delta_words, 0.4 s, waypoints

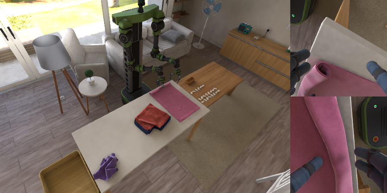R 254 1322 1348, -2 100 4, -57 -4 82, 51, tips 0 -34 145, 12 33 146, -12 33 146. L 439 1319 1469, -25 93 -28, 88 9 -48, 89, tips 0 54 146, 12 -53 147, -12 -53 147. Base. Camera 2140, 4 75 66, 100 -5 0

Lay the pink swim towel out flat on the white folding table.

R left 2 down 18 away 1 tipaway 1 tipleft 1 close 1t500500500i500501500m500500500 L right 0 open 1t500500500i500500500m500500500 B500500500
